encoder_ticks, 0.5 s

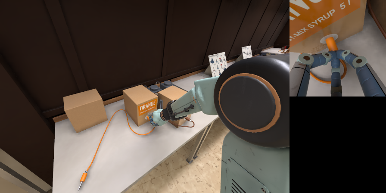R joints 17 4 125 -99 -20 -131, 487 -72 57, 62 12 -77, -55 -63 -54, 2, tips 0 -11 144, 6 1 149, -10 1 150. Torso joints 154. Base. Camera 62 174 564, 76 -34 -55, -41 -91 0
2237,2093,3474,922,1825,555,2,0,-11,144,6,1,149,-10,1,150,154,0,0,2048

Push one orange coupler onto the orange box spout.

2235,2097,3469,929,1826,549,25,0,-20,146,19,11,146,-18,10,146,154,0,0,2048
